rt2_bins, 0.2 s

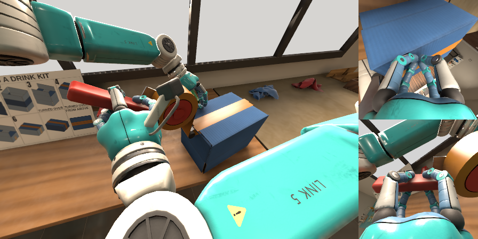R 331 131 330, 85 53 -4, 2 -11 -99, 25, tips 0 -19 123, 20 0 122, 0 20 123, -21 0 122. L 517 -36 204, -10 -64 -76, 96 -25 8, 6, tips 0 10 123, 9 0 123, 0 -10 123, -9 0 123. Base. Head 6 44. Camera 157 9 469, 72 7 -69, 10 -99 0

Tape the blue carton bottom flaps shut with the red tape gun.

0 129 127 126 127 127 128 235 128 128 128 128 128 128 128 128 128 128 128 128 128 128 128 128 128 128 245 128 128 128 128 128 128 128 128 128 128 128 128 128 128 128 128 128
